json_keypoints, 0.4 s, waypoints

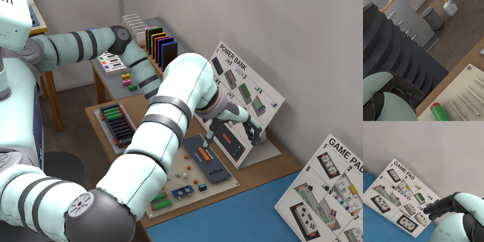R 478 -223 489, 0 0 -100, 100 0 0, 81, tips 13 -10 103, 18 89 104, 3 89 105. L 349 200 45, 0 0 -100, 98 21 0, 52, tips 12 4 105, 13 -83 105, 5 -36 62. Base. Camera 217 -818 1064, 20 75 -63, 97 -24 2
{"right": {"points": [477.5, -222.9, 608.8, 427.4, -222.7, 488.7, 528.0, -222.7, 488.8], "thumb": [12.6, -10.3, 103.3], "index": [17.8, 89.0, 104.3], "middle": [3.4, 89.5, 105.3]}, "left": {"points": [348.7, 200.0, 164.8, 383.7, 207.8, 44.8, 313.5, 192.8, 44.8], "thumb": [12.5, 4.4, 104.7], "index": [12.8, -83.4, 105.2], "middle": [5.4, -36.5, 62.0]}, "base": [0.0, 0.0, 0.000]}

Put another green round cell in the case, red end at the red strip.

{"right": {"points": [477.5, -223.1, 608.7, 427.4, -222.9, 488.6, 528.0, -222.9, 488.8]}, "left": {"points": [349.7, 200.5, 139.4, 384.8, 208.1, 19.4, 314.7, 193.1, 19.4], "thumb": [12.6, 5.2, 104.4], "index": [13.0, -84.0, 105.1], "middle": [5.4, -36.6, 61.5]}, "base": [-0.1, 0.0, 0.000]}
